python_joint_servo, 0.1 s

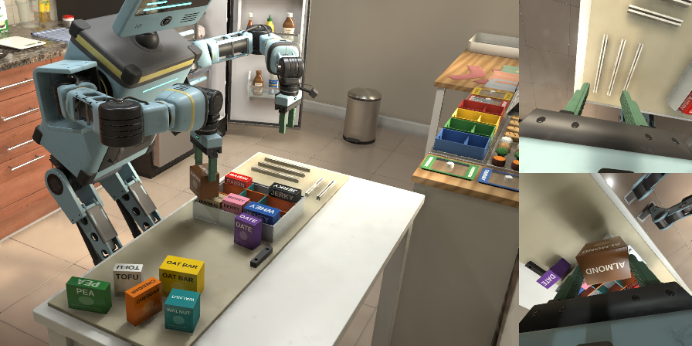R joints 126 32 -96 123 -85 86 32, 395 -99 166, 0 0 -100, -85 53 0, 78. L joints 139 70 -110 119 -85 85 -133, 434 351 167, 0 0 -100, -1 -100 0, 56. Torso joints 381. Base. Camera 1202 -1352 876, -41 81 -43, 88 47 5
right.servo_j([2.206, 0.564, -1.669, 2.140, -1.492, 1.493, 0.555])
right.gripper.move(0.078)
left.servo_j([2.418, 1.225, -1.928, 2.072, -1.485, 1.487, -2.327])
left.gripper.move(0.056)
torso.move(0.381)
base.move(0.000, 0.000, 0.000)

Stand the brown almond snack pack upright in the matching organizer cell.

right.servo_j([2.191, 0.394, -1.653, 2.015, -1.495, 1.489, 0.328])
right.gripper.move(0.066)
left.servo_j([2.420, 1.227, -1.926, 2.073, -1.484, 1.488, -2.328])
